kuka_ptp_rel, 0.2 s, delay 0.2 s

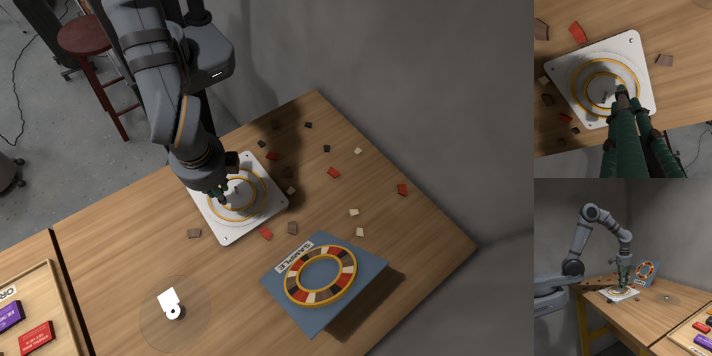R joints 19 -6 15 117 -9 57 -56, 506 -91 80, 0 9 -100, 40 -91 -8, 26. Torso joints 720. Base. Camera 785 -159 681, -37 28 -89, 57 82 2

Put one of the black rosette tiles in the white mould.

PTP_REL {A1 0.19, A2 0.19, A3 1.41, A4 0.90, A5 1.14, A6 -2.72, A7 -0.06}
GRIP(21.8)
